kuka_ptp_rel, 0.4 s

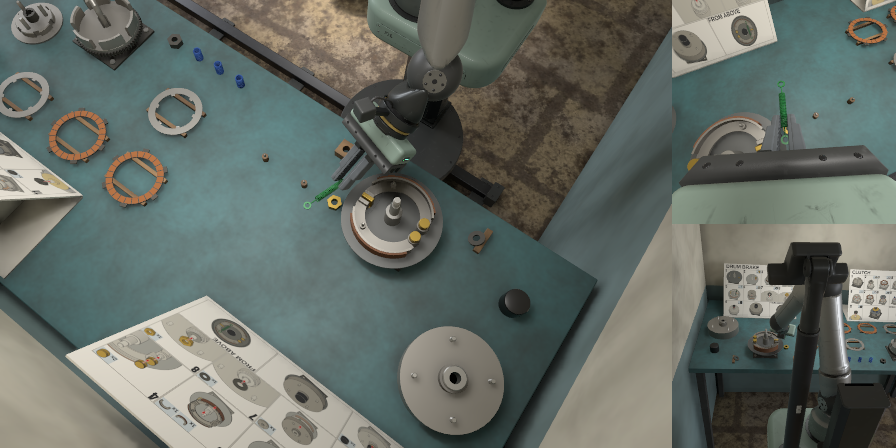R joints -27 16 1 129 -87 31 -55, 522 125 105, 65 -23 -72, -33 -94 0, 10. Torso joints 485. Camera 811 318 863, -27 -19 -94, -58 81 0

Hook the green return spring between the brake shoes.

PTP_REL {A1 -2.59, A2 -2.54, A3 2.88, A4 4.87, A5 -12.26, A6 -3.77, A7 5.66}
GRIP(0.0)
